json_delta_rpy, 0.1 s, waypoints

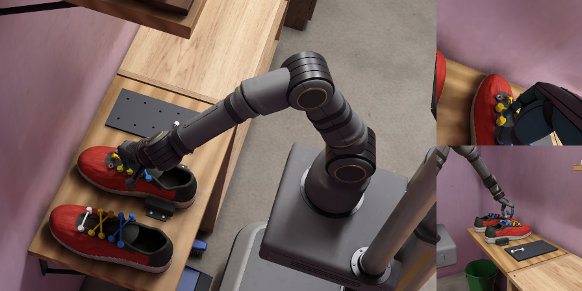R 502 122 108, -5 4 -100, 82 -57 -7, 7, tips 13 26 104, 13 54 105, 5 37 62. Base. Camera 217 901 1515, 7 -54 -84, -95 -30 11

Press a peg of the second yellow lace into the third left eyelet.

{"arm": {"position": {"x": -0.6, "y": -3.4, "z": -8.3}, "rotation": {"roll": 0.6, "pitch": 0.5, "yaw": 0.0}, "grip": 0.08, "thumb": {"thumb_x": 0.0, "thumb_y": -0.3, "thumb_z": 0.3}, "index": {"index_x": 0.1, "index_y": -0.9, "index_z": -0.4}, "middle": {"middle_x": 0.0, "middle_y": 0.4, "middle_z": 0.9}}, "base": {"forward": -0.3, "left": 0.0, "turn_left": 0.0}}
